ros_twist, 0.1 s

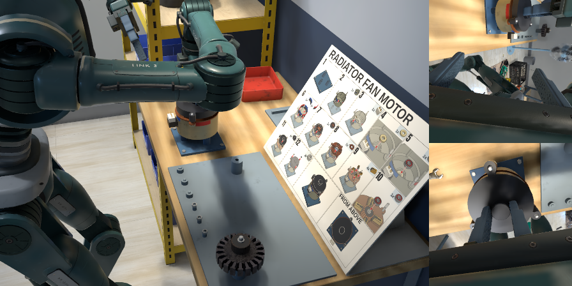R 397 31 129, 0 0 -100, -1 -100 0, 30. L 289 247 178, 19 -79 -59, -24 -62 75, 110. Base. Camera 139 -965 711, 24 78 -57, 96 -29 1

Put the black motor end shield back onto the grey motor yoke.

right_twist: {linear: {x: 0.000, y: 0.000, z: 0.000}, angular: {x: 0.00, y: 0.00, z: 0.00}}
right_gripper: {position: 0.011}
left_twist: {linear: {x: 0.000, y: 0.000, z: 0.000}, angular: {x: 0.00, y: 0.00, z: 0.00}}
left_gripper: {position: 0.110}
cmd_vel: {linear: {x: 0.000, y: 0.000}, angular: {z: 0.00}}
